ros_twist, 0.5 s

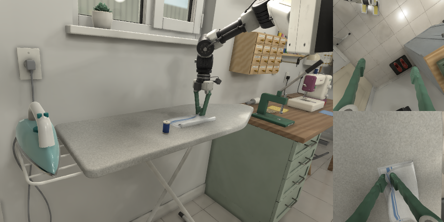R 305 -789 903, -5 7 -100, -65 75 8, 9. L 508 401 1149, 0 0 -100, 0 100 0, 124. Camera 405 237 1222, 7 -95 -31, -99 -10 9

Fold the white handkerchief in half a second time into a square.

right_twist: {linear: {x: 0.033, y: -0.034, z: 0.010}, angular: {x: -0.15, y: -0.12, z: 0.00}}
right_gripper: {position: 0.040}
left_twist: {linear: {x: 0.000, y: 0.000, z: 0.000}, angular: {x: 0.00, y: 0.00, z: 0.00}}
left_gripper: {position: 0.124}
